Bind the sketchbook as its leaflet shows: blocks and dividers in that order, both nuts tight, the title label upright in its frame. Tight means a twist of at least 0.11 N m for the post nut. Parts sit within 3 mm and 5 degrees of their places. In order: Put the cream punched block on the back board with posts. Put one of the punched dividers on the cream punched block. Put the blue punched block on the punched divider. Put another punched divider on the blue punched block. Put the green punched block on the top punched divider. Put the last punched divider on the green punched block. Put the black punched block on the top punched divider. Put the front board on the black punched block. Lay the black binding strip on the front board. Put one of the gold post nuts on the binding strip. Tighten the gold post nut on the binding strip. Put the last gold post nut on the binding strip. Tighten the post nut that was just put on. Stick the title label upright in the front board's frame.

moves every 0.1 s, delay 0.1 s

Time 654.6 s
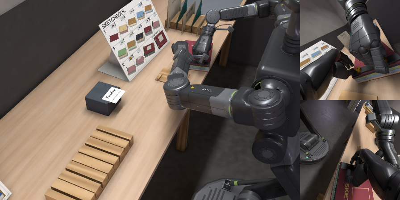C541 R563748593500600500460500408011t517528606i518565608m506543572r490540563l478540557e643683611 L538742601501586551499551414004t515463624i521444626m504444625r488443622l473441609e523701479

R499499498500459500500t500505500i500495500m500500501r500500501
R500499499500481499500
Ri500495500 Lt499510502
Rt500500499i501497498
R501500499t501506496i502491495m500500498r500501498l500500498
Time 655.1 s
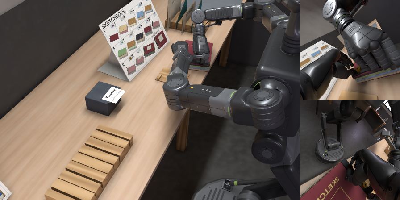C541 R562748593500600499515499401007t517531607i518563609m506543574r490540566l479539560e629686611 L538742601501586551499551414004t515463624i521444626m504444625r488443622l473441609e523701479

Rt501513493i503486491m500500497r500500497l501500497
Rt502516492i503482489m500500497l501501497 Lt499509502
R501499499t502517491m500500497r500500497l501501497
Rt502517492i503484491m500500497r500500497
Rm500500497l501501498 Lt499508502
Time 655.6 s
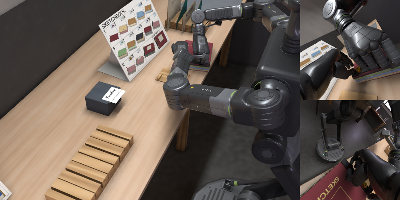C541 R562748593501600499514499401005t518532605i519561607m506543571r491540563l478540557e629686611 L538742601501586551499551414005t515463624i521444626m504444625r488443622l473441609e523701479

R501499499501511500500m500500497r499500497l500501498
R500500499501525500500t502517491i504483490m499500497l500501498
R500500499501535500500m499500497r499500497l500501498 Lt499507502
R500501500500537501500t502517492m499500497r500501498l501501498
R500501500500537501500m500500497r500501498l501501498
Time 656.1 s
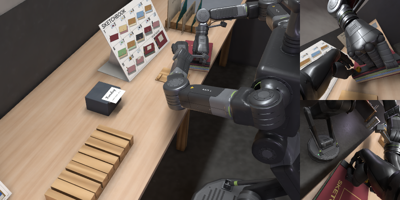C541 R562748593501600500485500401003t518533605i518560607m506544566r490540559l478541553e636685611 L538742601501586551499551414005t515463625i521444626m504444625r488443622l473441609e523701479

R500501500500535500500m500501498r500501499
R500501500500526500500t503517491m500501498r500501499l500500499
R499501499500514500500
Ri504483490 Lt501507502
R499501500r499502500 Lt501507501
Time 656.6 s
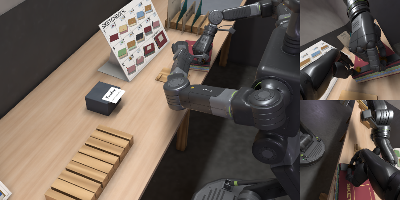C541 R563747593500600500439500420004t517533606i518560608m506545563r491541557l477542551e649681610 L538742601501586551499551414004t514463625i521444626m504444625r488443622l473441609e523701479

hold
hold
Rr499502500
Rt502515493i503486492m500500502r499501501l502499501
Rt501506497i501494496m500499506r500499505l502498504 Lt501506502
Rt500497500i500503499m500499507r500497507l502499505
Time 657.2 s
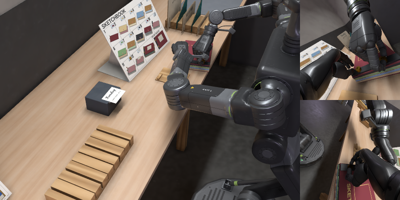C541 R562747593500600499439499421004t518533606i518560608m506545564r490542557l477542552e649681610 L538742601501586550499550414004t515463624i521444626m504444625r488443622l473441609e523701479

Rt500495501i499505500m500500506r500498507l502498506
Ri499505500m500500506r500500505
Rm500500505r500501503l501499503
R500499499i500501500m500500502
Rm500500501
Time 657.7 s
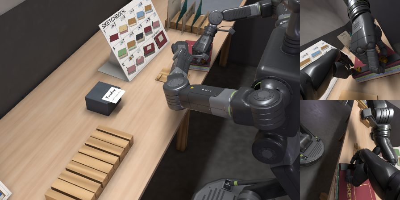C541 R562748593500600500439500421012t518528607i517566607m506544573r490540566l479539559e649681610 L538742601501586550499550414004t515463625i521444626m504444625r488443622l473441609e523701479

R500498499500484500500
R500498498500462500500t500501499i500499500m500500501e468507505
R499498498500448500500t500502499
R498499498500446500500t500501500 Lt501506501
R499500498500460500500t500504500i501495500
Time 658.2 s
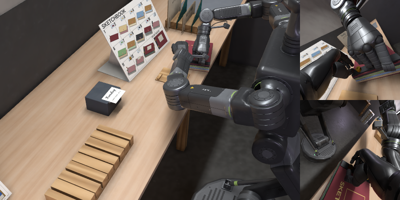C541 R562748593500600500487500401010t518529606i518566608m506544574r490540566l479539560e638684611 L538742601501586550499550414004t515463625i521444626m504444625r488443622l473441609e523701479

R500500499500481499500
R501499500500495499500i500495500
Rt500500499i500498499
Rt500505497i501492495m500500498r500500498l501500498
Rt501512494i502486492m500500497r500500497 Lt499506502
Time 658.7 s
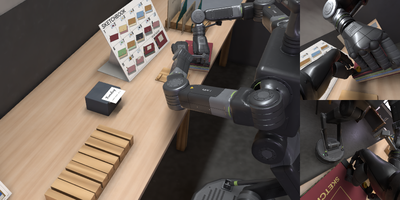C541 R562748593500600499514499401008t518531606i518564609m507544574r490540566l478539560e629686611 L538742601501586550499550414004t516463624i521444626m504444625r488443622l473441609e523701479

Rt501517492i503482490m500500497l501501497 Lt499504501
Rm500500497r500500497 Lt499503501
R500500499500511500500t502517492m499500497r499500497l501501498 Lt499502501
R500500498501525500500i501485491m500500497l501501498
R501501498501534500500m500500497r500500497l500501498 Lt499502500
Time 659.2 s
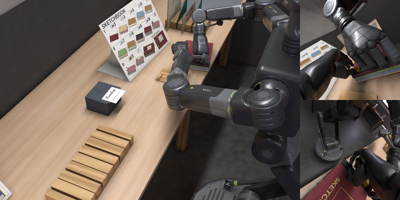C541 R562748593501600500503500400003t517534606i521559607m506544569r490540562l478540556e630686611 L538742601501586550499550414004t515463625i521444626m504444625r488443622l473441609e523701479

R501501499500537500500m500500497r500500497l500501498
R501501498499536500500m500500497l500501498
R500501498500535500500t503518491i500483490m500500497r500501497l501501498
R500501498500526500500m500500497l501501498
R500501499500514501500t504517491m500501498 Lt500503501
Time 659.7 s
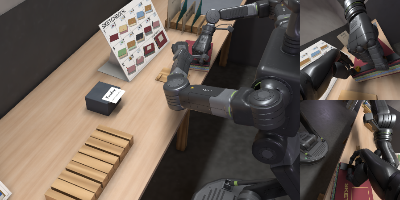C541 R562747593501600500445500417003t515534606i521560608m506544565r491541558l477542553e646683610 L538742601501586550499550414003t515462624i521444626m504444625r488443622l473441609e523701479

Rr499501499l501500499
Rm500501499
Rr499501499
Lt500504501
Rt504516492i501484490r500501499
Rt502507497i500492497
Rt500499500i499500500r500499500
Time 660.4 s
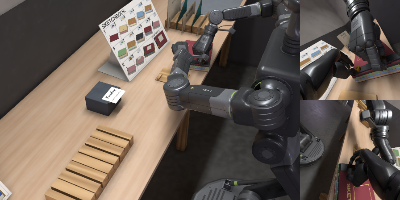C541 R562747593500600500439499421004t516534606i521560608m506545563r490542556l477542551e649681610 L538742601501586550499550414003t515462624i521444626m504444625r488443622l473441609e523701479

Ri499501500l501500500
Rt500498501i500502500r500499501
Rt500497500i501503500 Lt500505501
Rt499496501i500504500
Rt499496500
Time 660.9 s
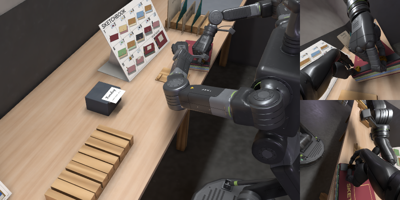C541 R562748593500600499439500421008t515531606i520563608m506545563r490541556l478542551e649682610 L538742601501586550499550414003t515462624i521444626m504444625r488443622l473441609e523701479

Rt501498500i499502500m500499504r500500503l501498502
Ri498501500m500498507r500499504l501498503 Lt499505502
Rt502500500m500498507l501498506
R500499498500485500500m500500506r500499505
R499498498501463500500t501501500i499499499m500500505r500500506l500500505e467507505
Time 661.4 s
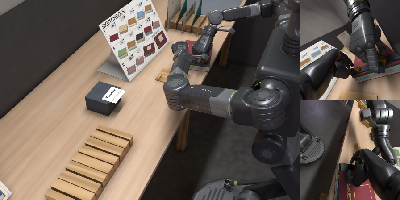C541 R562748593500600500440500420012t516528606i518566608m506543570r490540561l479539556e649682610 L538742601501586550499550414003t515462625i521444626m504444625r488443622l473441609e523701479

R498499498500448500500t501502500i500498499r500500504
R498499499500445500500t501500500i500499500m500500502r500500502
R499500498500459499500t501504500i501495500r500500501
R499499499500481499500t500504500
Ri500495500 Lt499506501
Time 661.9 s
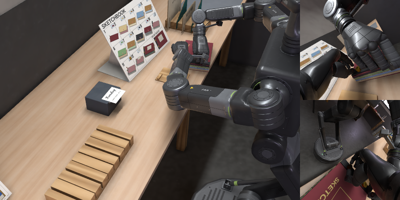C541 R562748593500600500513500401008t518530606i518562608m506543574r490540566l479539560e630686611 L538742601501586550499550414003t516462625i521444626m504444625r488443622l473441609e523701479

Rt500498500i500495500
Rt500502498i500496498
Rt501510495i502491494m500500497r500500497l500500498 Lt499506501
Rt502517492i503486491l501500497
Rt502516492i503486491m500500497r500500497
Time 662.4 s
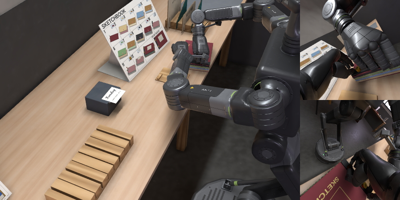C541 R562748593501600499514499401004t517532606i518559607m506543572r490540565l478540559e629687611 L538742601501586550499550414003t515462624i521444626m504444625r488443622l473441609e523701479

R501499499501509500500t502518491i503483490m500500497r500500497l501501498
R501499499501522500500m500500497r500500497l501501498
R501499499500530500500m500500497l501500498
R500499499500532500500m500500497r500500497l500500498 L500502499
R500499499500532500500 Lt499507501
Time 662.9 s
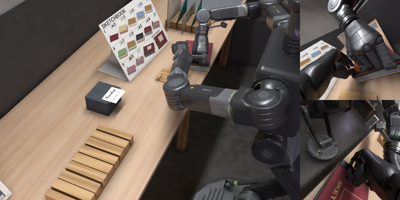C541 R562748593501600500483500401004t516533606i519559608m507544568r491539561l478540555e635686611 L538742601501586550499550414004t515462624i521444626m504444625r488443622l473441609e523701479

R500499499500530501500m500500497r499501497l500501498
R500499499500522501500m500500497l500501498
R500500498501511500500
R500499499501504500500m500501498r500501499l501501498
hold
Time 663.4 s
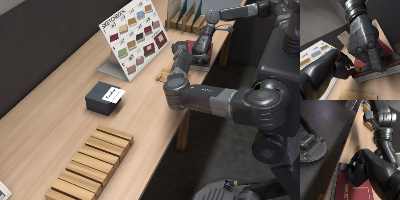C541 R562748593500600499448500415004t515533607i518559608m507544564r490540558l477541553e646683610 L538742601501586550499550414004t515463624i521444626m504444625r488443622l473441609e523701479

Rt505518490r500502499
hold
Rt504516491i503484490 Lt500506502
Rt502508496i501493496r499500500l500499500
Rt499500500i499500500r500499500l500500501
Rt499499500i499501500
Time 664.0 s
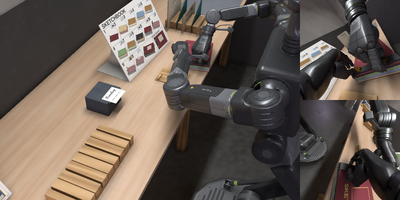C541 R562748593500600500447500415005t516533607i519559608m507545563r491541556l477542551e646683610 L538742601501586550499550414004t515463624i521444626m504444625r488443622l473441609e523701479

Rt500498501i500502500
Rt500497501i500502500
Rt500496500i500504500l500500499
Rt500495500
Rt501497499i500504500m500500501r500500501l500499500
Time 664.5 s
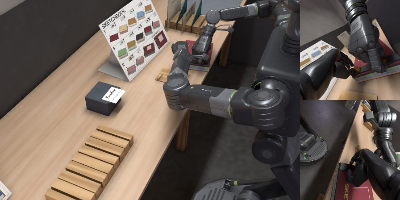C541 R562748593500600500447500415010t515529608i518562608m507545563r491540556l477542552e646683610 L538742601501586550499550414004t515462624i521444626m504444625r488443622l473441609e523701479

Rt501501499m500499505r500500504l501498503
Rt502502499i500501499m500500506r499500507l501498505
R500499499499486500500m500500506l501499503
R500499499498467500500t501501500i499499500m499499507r499500506l501499505e473507503
R499499498496455501500t501502499i500498499
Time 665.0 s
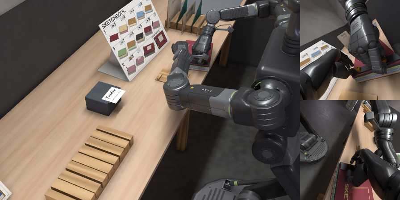C541 R562748593500600500453500412012t517528606i518566608m507545569r490540562l478540556e645683611 L538742601501586550499550414004t515462624i521444626m504444625r488443622l473441609e523701479

R499500498496452501500t501500500i500499500 Lt500506502
R499500498497466500500t500502499i500498499
R500499499499484500500t500504499i500496499m500501498r500501498l500500498
Rt500500501i500500501m500501500r500501500l501500500 Lt499506501
Rt500499501i500501501l500500501
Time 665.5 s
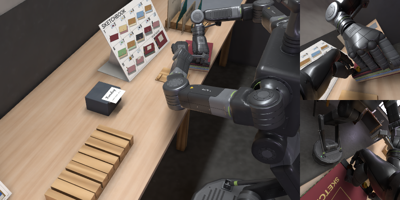C541 R562748593501600494514494401008t518530605i518564607m506543573r490540566l479539559e628688611 L538742601501586550499550414003t516462625i521444626m504444625r488443622l473441609e523701479

Rt500498501m500500502r500500501
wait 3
R500500499
R500501499
Rt500498501
hold
Lt499507502
hold
Rt500502501i500496500
Rt500504501i500495500 Lt499507501
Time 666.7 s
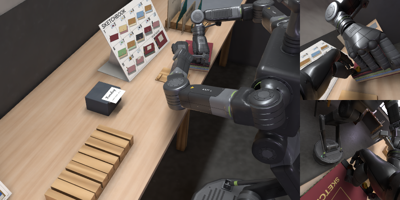C541 R562748593500600495514495401010t518529606i518565608m506543574r490541566l478539560e628688611 L538742601501586550499550414003t515462625i521444626m504444625r488443622l473441609e523701479

Ri501494500
Rt500499500i500498499
R500501499t501506497i502491495m500500498r500500498l501500498
Rt501513494i503486491m500500497r500500497
R500500500500504499500t502516492i504483489m500500497l501501497
R501500500500516499500m500500497r500500497e514494501
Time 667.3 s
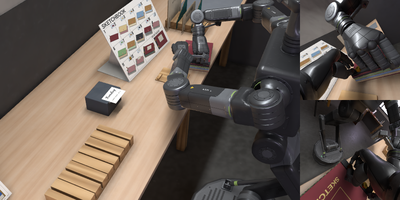C541 R562748593500600494514494401006t518532606i519562609m506544573r490540565l478539558e628688611 L538742601501586550499550414004t515462624i521444626m504444625r488443622l473441609e523701479

R501500500500527500500t502517492i504481489m500500497r500500497l501501498
R501502500500533500500i503487493m499500497r500500497l501501498 Lt500503501
R501503499500534500500t502517492m499500497r500500497l501501498 Lt500502501
R501503499500533500500t503517491i503486492m499500497r500500497l500501498
R501503499500529500500m500500497r500501497l500500498
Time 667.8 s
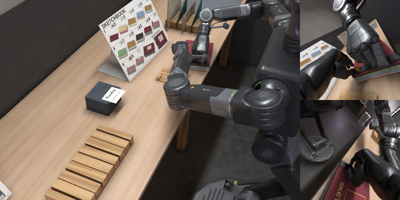C541 R562748593499600495470495405003t516533606i519557606m506544569r490540560l478541555e640684611 L538742601501586550499550414004t514463624i521444626m504444625r488443622l473441609e523701479

R501503498500518500500m500500497l500501498
R500503498500508500500m500500497l501501498
hold
Rt506517490m500500497r499501499l501500498 Lt501504501
hold
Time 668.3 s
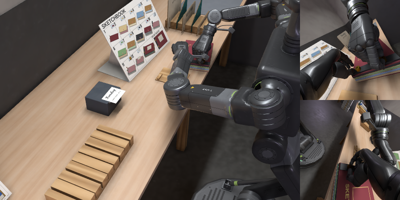C541 R562748593497600496445495417003t515533606i519558607m506545564r490541557l478542552e647682610 L538742601501586550499550414003t514462624i521444626m504444625r488443622l473441609e523701479

hold
Rt504511494i502490495
Rt501503499i500497499m500500501l500500501
Rt500499500i499500500 Lt501505501
Rt500498500i500501500
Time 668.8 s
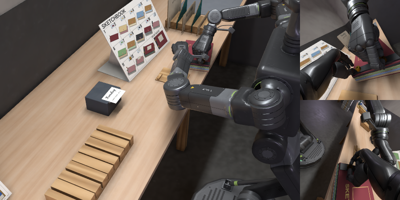C541 R562748593497600496444495417004t515533606i519559607m506545562r490542557l478542551e647682610 L538742601501586550499550414003t515462624i521444626m504444625r488443622l473441609e523701479

Rt500498500i500501500
Rt500497500i500502500
Rt499495501i499503500
Rt499495501
hold
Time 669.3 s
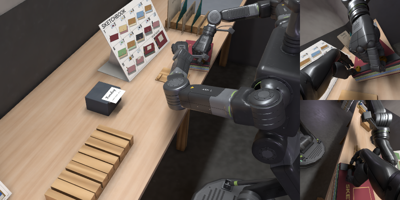C541 R562748593497600496444495417008t515530606i518562607m506545563r490542557l478542551e647682610 L538742601501586550499550414003t515462624i521444626m504444625r488443622l473441609e523701479

Rt500496501
R501500500500494500500t500497501 Lt501506502
R501499500500476500500
R500498499500459500500t503502501i500501501m500499511r501498509l501497508e462511504
R498498498500450500500t503502499i500499500
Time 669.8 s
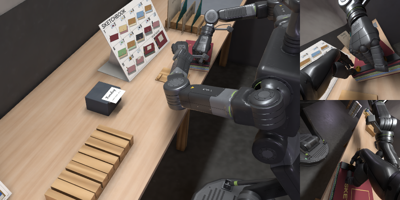C541 R562748593498600495464495407013t514525607i518563607m506545564r490542557l478542552e644684611 L538742601501586550499550414003t515462624i521444626m504444625r488443622l473441609e523701479

R498499498500455500500t502500500i500500501
R499500498500473499500t501504500i500495500
R500499499t500501500 Lt500506501
R501499499500498500500t500501500i501497500
Rt500507496i501494496m500500499r499500499l500500499
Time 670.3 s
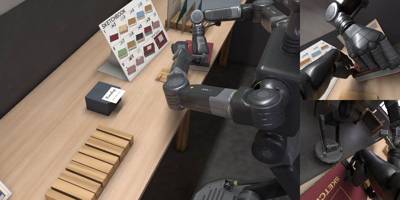C541 R562748593501600495514495401011t518527607i518563609m506544574r491540566l479539559e628688611 L538742601501586550499550414004t516462624i521444626m504444625r488443622l473441609e523700479

Rt501514494i503488493m500500497r500500497l501500497
Rt501519491i503482489r500500497
Ri504482489m500500497r500500497l501501497
R502499498500503499500t500519490i502481488m500500497r500500497l501500498
R502499499500515500500m500500497r500500497l500500498 Lt499506502
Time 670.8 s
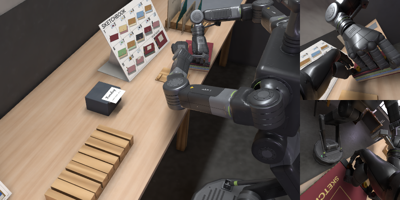C541 R562748593501600495513495401011t519528607i518563609m506544570r490540562l479540556e628688611 L538742601501586550499550414004t516463624i521444626m504444625r488443622l473441609e523700479

R501499499500527500500m500500497r500500497l500500498 Lt499506502
R500499499500533500500
R500499499500534500500i504483490m500500497r500501498l500501498 Lt499506501
R500499499500533501500 Lt499506501
R500499499500528501500m500500497r500501498l500501498 Lt499506501
